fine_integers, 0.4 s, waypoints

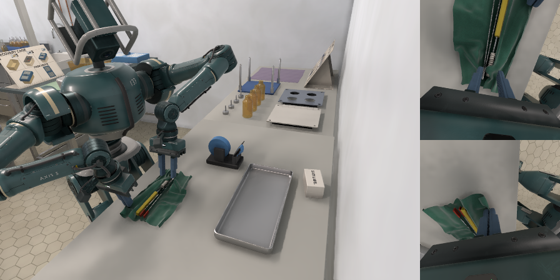R 326 -173 904, -7 27 -96, -97 -26 0, 2. L 331 -11 916, 5 -19 -98, -96 -26 0, 32. Base. Camera 933 -485 1440, -57 67 -48, 77 63 -5
32562,-17306,90350,-23448,17930,3274,153,33122,-1090,91574,23934,-18260,2402,3152,0,0,0

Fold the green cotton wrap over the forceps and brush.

32541,-17314,90355,-23460,17933,3268,271,33610,-821,90787,23932,-18263,2392,3152,0,1,0
